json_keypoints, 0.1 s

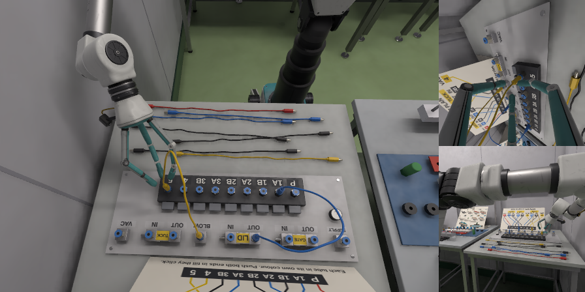R 575 -525 97, 68 27 -68, -63 68 -37, 32, tips 0 -23 199, 19 11 200, -19 11 199. Base. Camera 762 -381 654, -43 0 -90, 3 100 -1
{"arm": {"points": [492.6, -557.2, 178.8, 591.0, -542.8, 106.8, 558.5, -507.5, 87.9], "thumb": [0.0, -22.8, 199.4], "index": [18.5, 10.7, 199.9], "middle": [-19.2, 11.5, 199.5]}, "base": [0.0, 0.0, 0.000]}

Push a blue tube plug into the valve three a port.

{"arm": {"points": [486.5, -559.4, 182.9, 584.4, -544.5, 110.6, 552.7, -510.1, 92.2], "thumb": [0.0, -22.1, 199.5], "index": [19.3, 11.3, 200.1], "middle": [-18.6, 11.4, 199.4]}}
